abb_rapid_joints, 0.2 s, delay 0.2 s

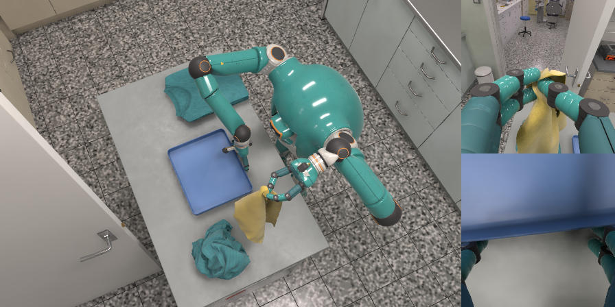R joints 125 40 -108 125 -86 55 26, 324 -31 18, 0 0 -100, -19 -98 0, 110, tips 0 -64 145, 12 63 147, -12 63 147. L joints 137 102 -55 118 -98 83 -41, 440 317 581, 96 -1 -26, -1 -100 0, 0, tips 0 8 146, 12 -6 148, -12 -6 147. Torso joints 444. Base. Camera 737 611 1794, -20 -35 -92, -86 51 -1
T_ROB_R: MoveAbsJ [125.4,40.1,-108.2,125.4,-86.3,55.5,26.3], vmax, fine, tool0;
T_ROB_R: g_MoveTo 109.8;
T_ROB_R: Set_thumb [0.0,-64.0,145.2];
T_ROB_R: Set_index [11.5,62.7,146.7];
T_ROB_R: Set_middle [-11.5,63.1,146.9];
T_ROB_L: MoveAbsJ [137.4,102.2,-54.8,117.5,-97.7,83.3,-40.9], vmax, fine, tool0;
T_ROB_L: g_MoveTo 0.0;
T_ROB_L: Set_thumb [0.0,7.9,146.2];
T_ROB_L: Set_index [11.5,-5.7,147.6];
T_ROB_L: Set_middle [-11.5,-5.6,146.7];
Set_torso [443.9];
Set_base [0.0,0.0,0.0];

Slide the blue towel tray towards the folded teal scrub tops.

T_ROB_R: MoveAbsJ [124.3,40.2,-108.5,123.2,-85.6,55.5,23.6], vmax, fine, tool0;
T_ROB_R: g_MoveTo 110.1;
T_ROB_R: Set_thumb [0.0,-64.8,145.8];
T_ROB_R: Set_index [11.5,63.2,147.1];
T_ROB_R: Set_middle [-11.5,63.0,146.6];
T_ROB_L: MoveAbsJ [136.7,102.5,-55.2,118.0,-97.8,82.5,-40.7], vmax, fine, tool0;
T_ROB_L: g_MoveTo 0.5;
T_ROB_L: Set_thumb [0.0,-10.8,136.1];
T_ROB_L: Set_index [11.5,9.6,140.1];
T_ROB_L: Set_middle [-11.5,7.7,140.5];
Set_torso [446.4];
